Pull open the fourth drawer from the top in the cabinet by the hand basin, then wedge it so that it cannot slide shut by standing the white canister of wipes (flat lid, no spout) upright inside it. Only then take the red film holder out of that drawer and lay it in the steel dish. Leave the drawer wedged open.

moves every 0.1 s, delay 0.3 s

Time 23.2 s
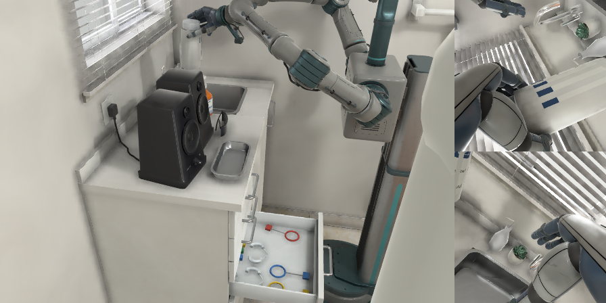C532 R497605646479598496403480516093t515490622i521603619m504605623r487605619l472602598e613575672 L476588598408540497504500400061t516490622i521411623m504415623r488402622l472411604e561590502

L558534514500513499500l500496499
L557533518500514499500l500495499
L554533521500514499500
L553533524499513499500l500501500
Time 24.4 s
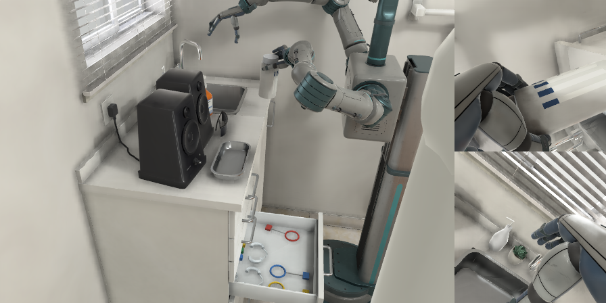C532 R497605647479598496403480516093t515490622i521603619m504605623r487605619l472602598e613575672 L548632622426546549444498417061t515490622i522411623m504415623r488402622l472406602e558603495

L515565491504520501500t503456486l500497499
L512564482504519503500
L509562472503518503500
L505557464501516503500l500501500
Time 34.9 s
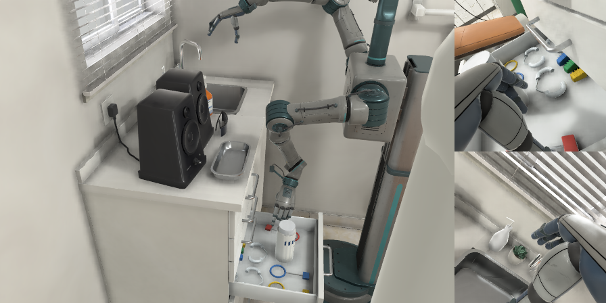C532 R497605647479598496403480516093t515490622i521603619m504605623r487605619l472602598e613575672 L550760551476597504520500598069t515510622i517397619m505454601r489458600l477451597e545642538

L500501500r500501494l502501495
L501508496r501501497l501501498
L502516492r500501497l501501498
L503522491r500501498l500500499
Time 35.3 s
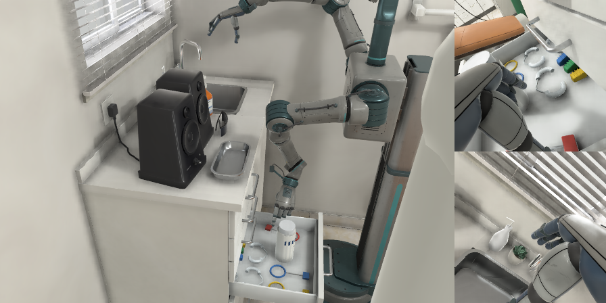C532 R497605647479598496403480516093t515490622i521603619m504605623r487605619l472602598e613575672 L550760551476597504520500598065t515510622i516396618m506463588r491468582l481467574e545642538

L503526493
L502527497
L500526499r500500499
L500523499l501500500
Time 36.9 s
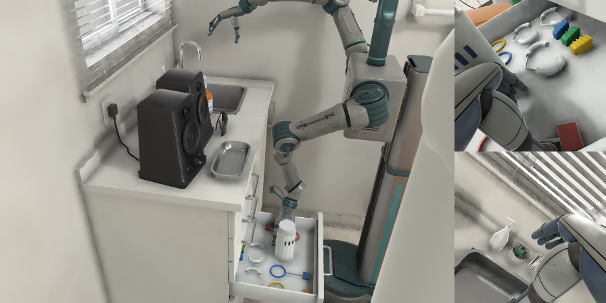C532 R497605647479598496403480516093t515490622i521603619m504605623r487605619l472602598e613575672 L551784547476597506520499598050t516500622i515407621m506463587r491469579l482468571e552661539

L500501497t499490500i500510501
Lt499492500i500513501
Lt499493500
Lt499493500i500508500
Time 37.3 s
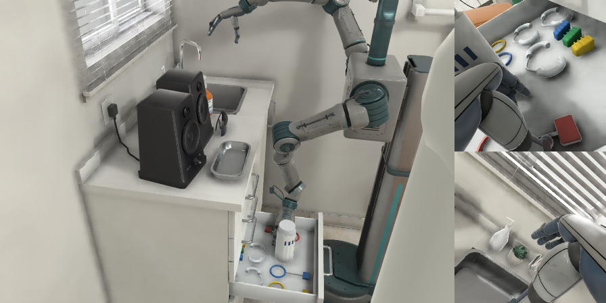C532 R497605647479598496403480516093t515490622i521603619m504605623r487605619l472601598e613575672 L551783546477597506520499598038t516491622i515414622m506464587r491469579l482468571e551661538

Lt499493500i500505500
Lt499492500i500505500
Lt499491500
Lt499497500i500504500m500500499
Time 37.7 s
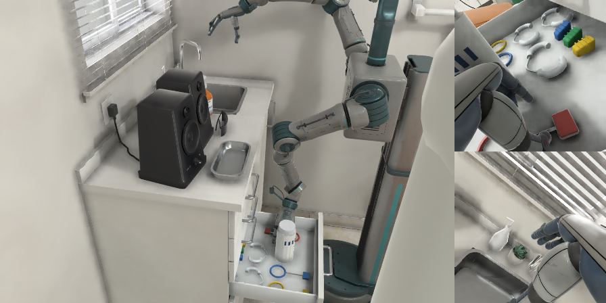C532 R497605647479598496403480516093t515490622i521603619m504605623r487605619l472602598e613575672 L551783546477597506520499598027t516486622i515426623m506464587r491469579l482468571e551661538

Lt500483496i502518496m500501497r500501497l501500498
Lt502467489i505534489m501502496r500501496l501501496
Lt504457480i507541480m501502496r500501496l502501496
Lt504470485i505526486m500502496r500501496l502501496
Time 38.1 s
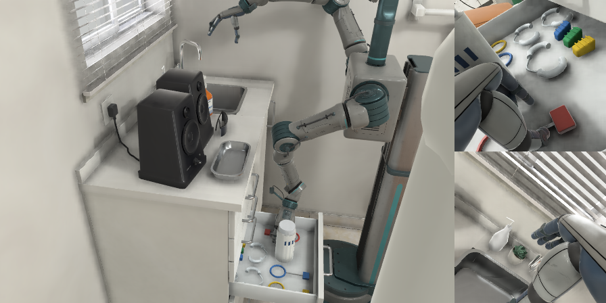C532 R497605647479598496403480516093t515490622i521603619m504605623r487605619l472602598e613575672 L551783546477597506520499598016t516480622i516434623m506464586r491469578l482468570e551661538

Lt499515506i497477506m500498503r500499502l500499502
Lt499512506i496480506l499499505
L500499501i497483504
L500497503t499508502i499492501
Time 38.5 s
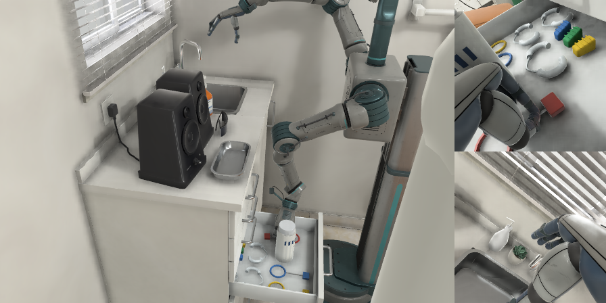C532 R497605647479598496403480516093t515490622i521603619m504605623r487605619l472602598e613575672 L551784546476597505520500598000t516461617i518450619m506466582r492470575l483469566e551662538

L500497503t500516501i500488500
Lt500512500
Lt500507500
hold
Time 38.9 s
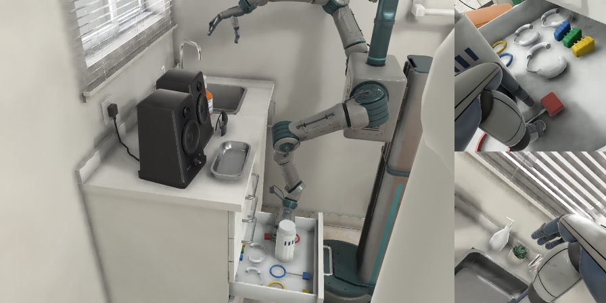C532 R497605647479598496403480516093t515490622i521603619m504605623r487605619l472602598e613575672 L551783546477597505520500598015t515476622i515429623m507463586r491469578l482468570e551661539

hold
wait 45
L496500501500497500500
L490500501500495500500
L487500502500494500500
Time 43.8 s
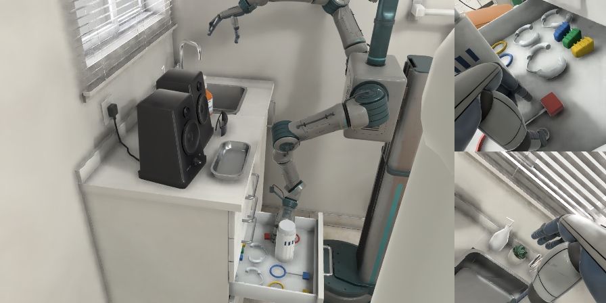C532 R497605647479598496403480516093t515490622i521603619m504605623r487605619l472602598e613575672 L551783546476597505520500598026t515483622i515422623m507463586r491469578l482468570e551661539

L487500503500494500500
L489501502500495500500
L491502501
L494502501
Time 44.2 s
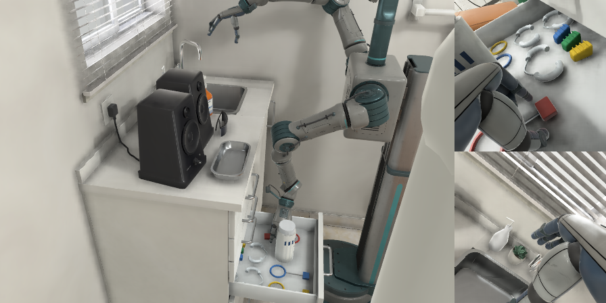C532 R497605646479598496403480516093t515490622i521603619m504605623r487605619l472602598e613575672 L547783547476597503512500599026t515483622i515422623m507463586r491469578l482468570e551661538

hold
hold
Lt501496500i500497500
Lt501495500i500498500
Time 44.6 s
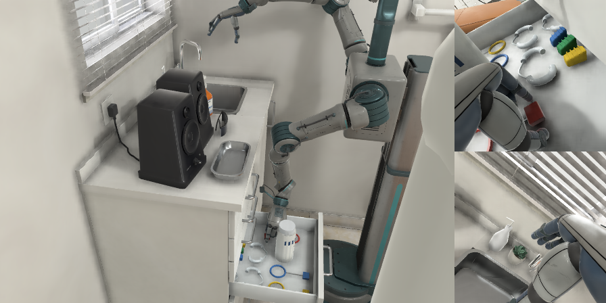C532 R497605647479598496403480516093t515490622i521603619m504605623r487605619l472602598e613575672 L543783548476597502509500600025t515483622i515422623m507463586r491469578l482468570e551661538

Lt500495500
Lt500496500
Lt500496500
hold
Lt500496500i500495500
hold
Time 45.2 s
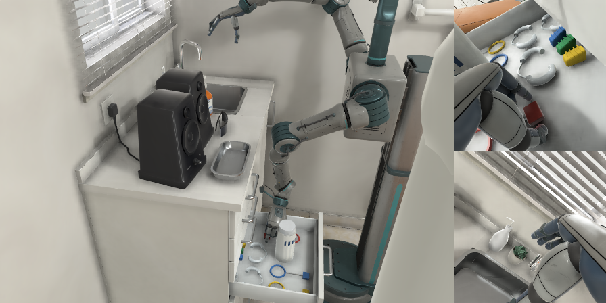C532 R497605647479598496403480516093t515490622i521603619m504605623r487605619l472602598e613575672 L543783548476597503509500600021t515477622i515420623m507463586r491469578l482468570e551661538

Lt499496500
Lt499496500
Lt499496500
Lt500496500
Lt500496500
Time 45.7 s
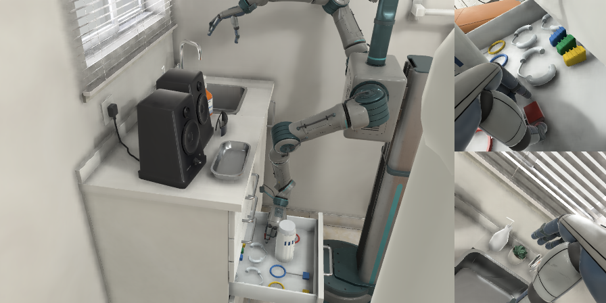C532 R497605647479598496403480516093t515490622i521603619m504605623r487605619l472602598e613575672 L543783548476597503509500600020t516474622i515416623m507463586r491469578l482468570e551661538

Lt500496500
Lt499496500
Lt499496499
Lt499496499
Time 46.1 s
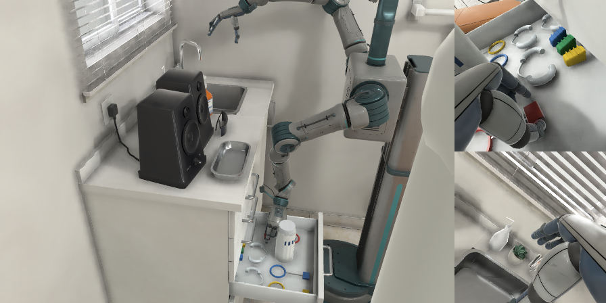C532 R497605647479598496403480516093t515490622i521603619m504605623r487605619l472602598e613575672 L543783548476597503509500600016t516470623i515415623m507463586r491469578l482468570e551661538

Lt500496500
Lt500497500
hold
Lt500498500
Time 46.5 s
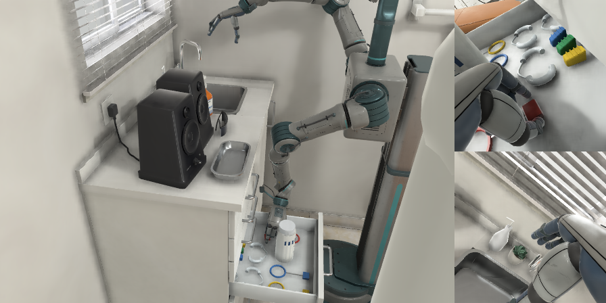C532 R497605647479598496403480516093t515490622i521603619m504605623r487605619l472602598e613575672 L543783548476597503509500600012t515466622i515415623m507463586r491469578l482468570e551661538

hold
Lt500498500
hold
Lt500498500
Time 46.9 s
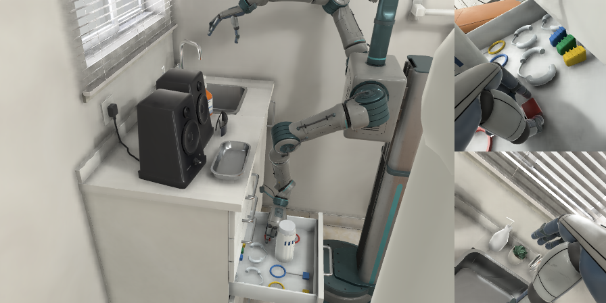C532 R497605647479598496403480516093t515490622i521603619m504605623r487605619l472602598e613575672 L543783548476597503509500600010t516464622i515415623m507463586r491469578l482468570e551661538

Lt499497500
hold
Lt499497500
Lt500497500
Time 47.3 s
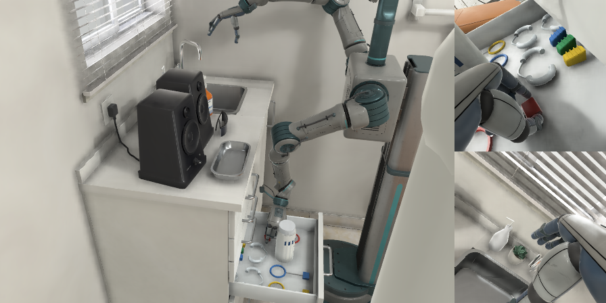C532 R497605647479598496403480516093t515490622i521603619m504605623r487605619l472602598e613575672 L543783548476597503509500600008t516462622i515415623m507463586r491469578l482468570e551661538

hold
Lt500496499
hold
Lt501488494i501514500m500501499r500500499l501500499
Lt504473484i503533496m500502496r500501496l501500497
Lt505465476i504543491l502501496
Lt504470482i503534495m500502496r500501496l502501496
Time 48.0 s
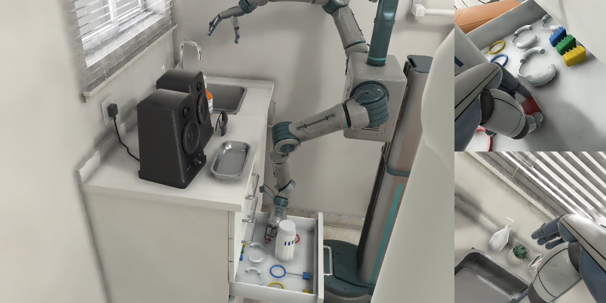C532 R497605647479598496403480516093t515490622i521603619m504605623r487605619l472602598e613575672 L543783548476597503509500600005t516459622i515415623m507463587r491469578l482468570e551661538

L501493501t502478488i503523498m500502496r500501496l502500496
L501485501t501481491i503519499m500502496r500501496l501501496
L501479500i503520499m500502496r500501496l501501496
L502476500t501481491m500502496r500501496l500501496
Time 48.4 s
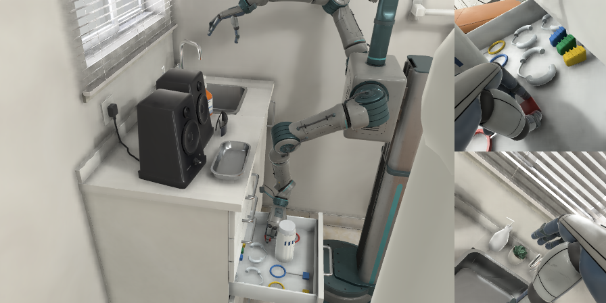C532 R497605647479598496403480516093t515490622i521603619m504605623r487605619l472602598e613575672 L544783548476597502509500600001t516458621i514419623m507464584r492470574l483469566e551660538

L501476501t502477488i503525498m500501496r500501496
L501477501t502479489i502522498m500501496r500501496l500500498
L501479501i501523498m500501496r500501496l501499498
L501482500t502481491i501520499m500501496r500500496
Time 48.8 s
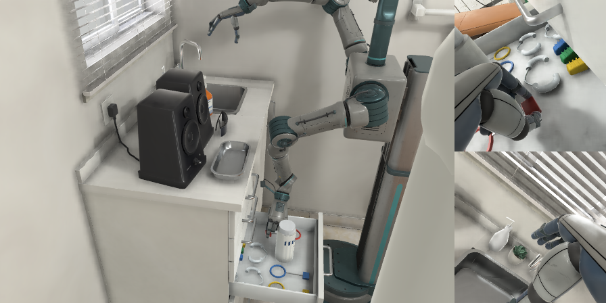C532 R497605646479598496403480516093t515490622i521603619m504605623r487605619l472602598e613575672 L544774548476597503509500600001t516458621i516419623m506465582r492471570l483470560e547652536

L501489500m500501496l500499499
Lm500501496r500500497
Li501519499m501501496r500500497
Lt503480490m501501496
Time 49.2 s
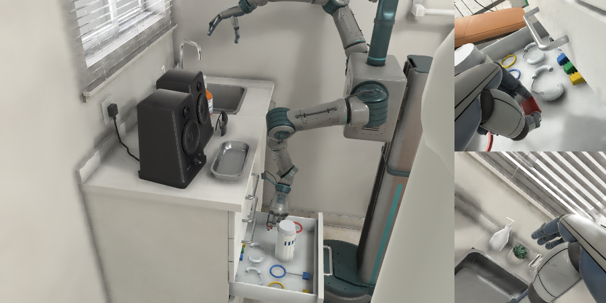C532 R497605647479598496403480516093t515490622i521603619m504605623r487605619l472602598e613575672 L545765548476597503509500600001t515458621i515419623m506466578r492472566l484469557e545645535

Li501518499m500501496
L503491504499501499500
L506479510500503498500
L510468515500505498500
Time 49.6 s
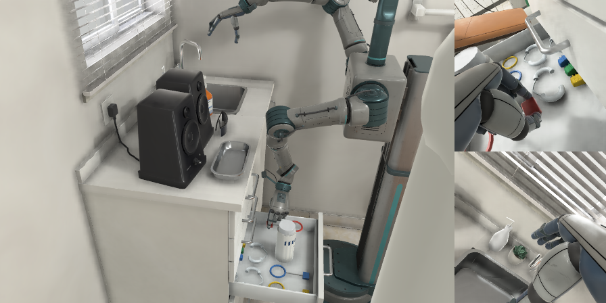C532 R497605647479598496403480516093t515490622i521603619m504605623r487605619l472602598e613575672 L545765548476597502509500600001t515459622i515420623m507467572r492472564l483469557e545645535

L512462518500506498500t504478489i501520498m500500499
L513458520500506498500
L512456519499506498500t505474486i502526497
L510456519499507499500t505471483i503532495
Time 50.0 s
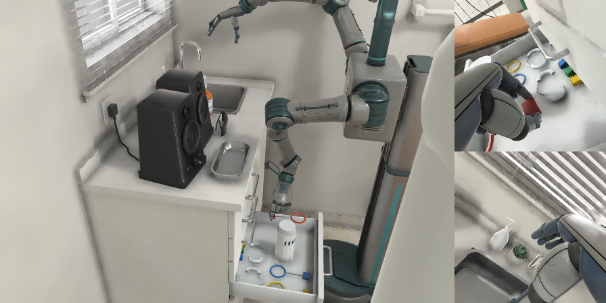C532 R497605647479598496403480516093t515490622i521603619m504605623r487605619l472602598e613575672 L549752554479598504516499599001t515459622i515420623m507467571r492472564l483469557e544635537

L509456519499507499500t505467480i504537493
L508457517499506499500t506464476i505542490e504469500
L506455518500507499500t507461473i507546488
L503455517500507499500t507462473
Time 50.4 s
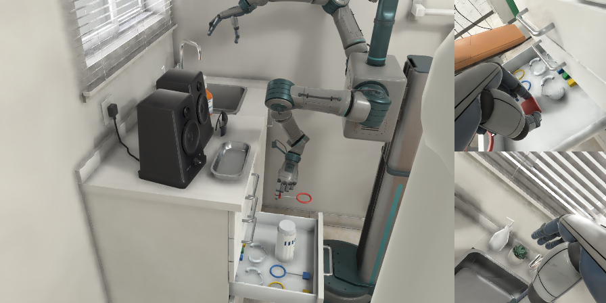C532 R497605647479598496403480516093t515490622i521603619m504605623r487605619l472602598e613575672 L554732563481598505526500597000t516458621i514419623m507467571r492472564l483469557e545620540

L501455516500506499500
L499454516500506499500
L497453515499507498500
L496452513499508498500
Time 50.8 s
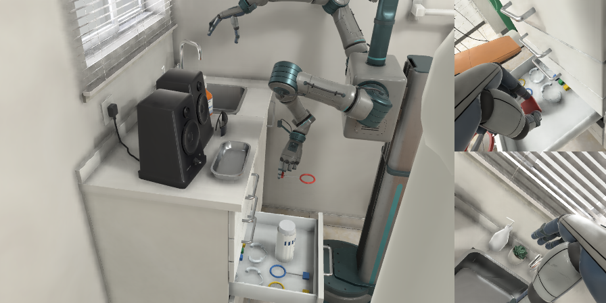C532 R497605647479598496403480516093t515490622i521603619m504605623r487605619l472602598e613575672 L556712570483598507536499593000t516457621i514419623m507467570r492472564l483469557e548605538

L495453512500509498500
L492454510500510498500
L489453508500511498500
L486454505500513498500t505463474
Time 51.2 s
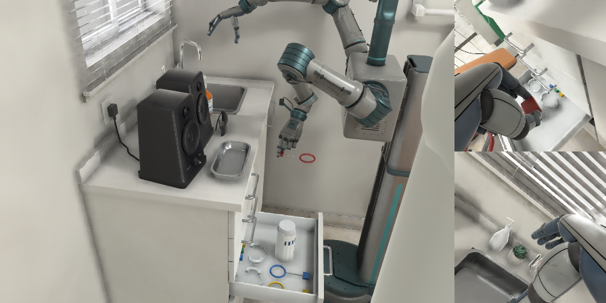C532 R497605647479598496403480516093t515490622i521603619m504605623r487605619l472602598e613575672 L554691576487599508547499588000t517457621i514419623m507467570r492472564l483469557e555590532

L482454501501515498500t504466478i505542490l501500500
L477458497501516499500i506543490m500501499
L474465493501517499500t504469481i506538493
L472470490502519499500t502476487i505528497r500500498
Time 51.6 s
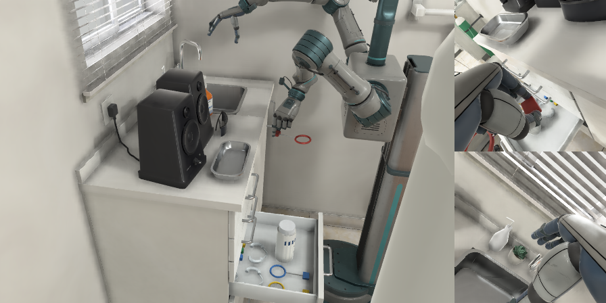C532 R497605647479598496403480516093t515490622i521603619m504605623r487605619l472602598e613575672 L548670578492599511564497577000t516457621i513419623m507467570r492472564l483469557e565579519

L474476488502519499500t502473484i505532495
L474478485502519500500t502477488i504527497
L474481482501518501500t504473485i503533495
L474484479501519501500t505469481i503537493
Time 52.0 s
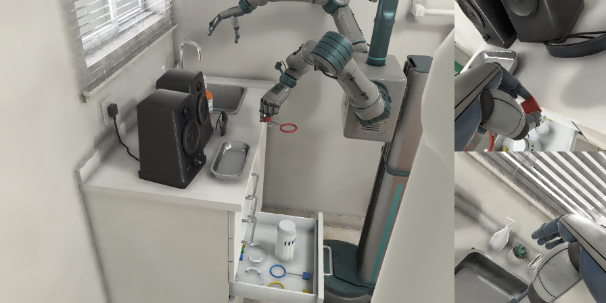C532 R497605647479598496403480516093t515490622i521603619m504605623r487605619l472602598e613575672 L537657575497599515582493557000t515458621i515419623m507468570r492472564l483469556e573578501

L474486478501519501500t506465477i503542490
L474489475501519501500t507462474i505546488r499499499
L476492473501518501500e511535466
L477495470501518501500e509542468
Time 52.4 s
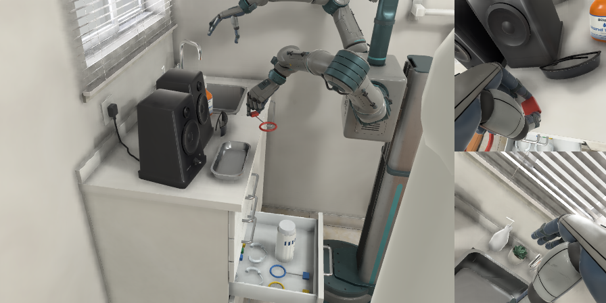C532 R497605647479598496403480516093t515490622i521603619m504605623r487605619l472602598e613575672 L526649566501598518595493530000t514458621i514420623m507468570r493472564l483469556e579587483

L478499467500518502500t508463474e511541472
L479506463500518503500
L483513462501517504500
L488517468501514504500
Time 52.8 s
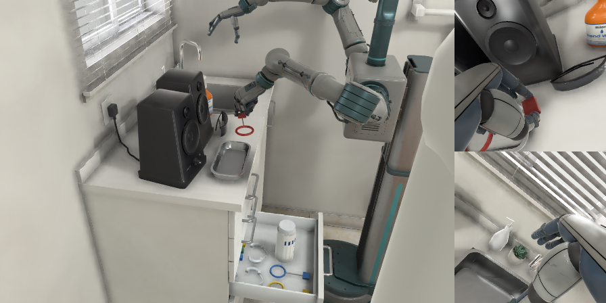C532 R496605647479598496403480516093t515490622i521603619m504605623r487605619l472602598e613575672 L515647553505598518600494503000t513457621i517419623m506468570r492471564l483469556e584603469

L493517477500509503500
L497512488500504501500
Lt510464475i503546487
L500500500499500500500t509468480i502540491
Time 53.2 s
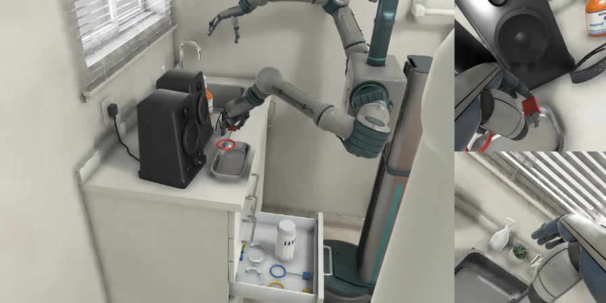C532 R497605646479598496403480516093t515490622i521603619m504605623r487605619l472602598e613575672 L509653539504598519598500482000t513457621i517419623m506468570r492471564l483469556e591620462

Lt508475486i501531495m501500499r500500498l500500499
L500500500t505482491i499520498
L501507499500497500500t502483492i501518499
L501515497500493500500t500483492l501500501
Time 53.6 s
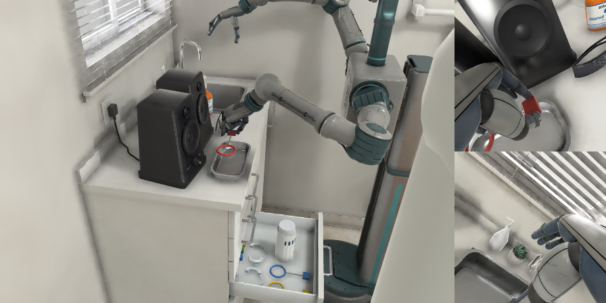C532 R497605647479598496403480516093t515490622i521603619m504605623r487605619l472602598e613575672 L509654538504598518598500481000t517458621i515420623m507468570r492471564l483469556e591622461

L502520496500491500500
L501520495500492500500
L501517497500495500500
L500514499
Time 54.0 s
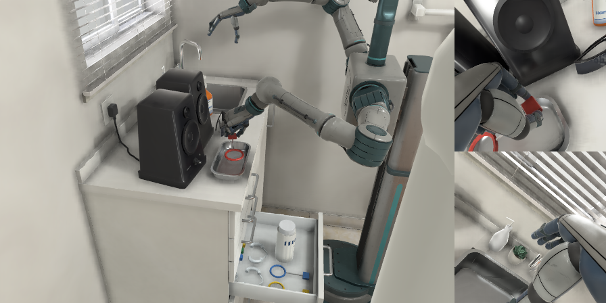C532 R497605647479598496403480516093t515490622i521603619m504605623r487605619l472602598e613575672 L509660537502598518599500489000t518459622i514419623m507468569r492471563l483469555e592624461

L500513500500499500500t500484493l501500502
L500513500
L500512500
L501512500t500486494i502515500m499500500r499500500l500500501
